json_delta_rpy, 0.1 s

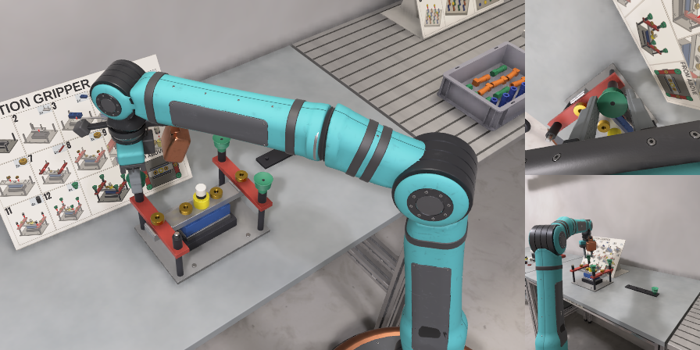R 618 371 162, 0 -1 -100, 91 -41 0, 38. Base. Camera -172 696 1031, 54 -45 -72, -60 -80 4

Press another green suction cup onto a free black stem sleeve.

{"arm": {"position": {"x": -0.1, "y": 0.0, "z": -2.2}, "grip": 0.21}}
